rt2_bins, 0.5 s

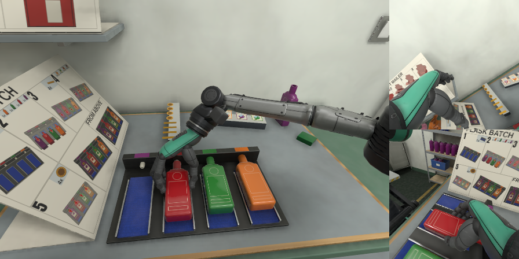R 427 0 53, -47 -2 -88, -4 100 0, 52, tips 14 13 124, 21 80 125, 4 80 125, -12 80 121, -27 78 109. L 560 80 482, 22 0 -98, -98 0 -22, 96, tips 15 12 123, 21 -106 124, 4 -106 125, -13 -107 122, -28 -104 102. Base. Head -6 29. Camera 154 -9 424, 80 -9 -60, -10 -99 1

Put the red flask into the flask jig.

0 135 128 128 128 128 128 155 128 128 128 128 128 128 128 128 128 128 128 128 128 128 128 128 128 128 128 128 128 0 128 128 128 128 128 128 128 128 128 128 128 128 128 128 128 128 128 128 128 128
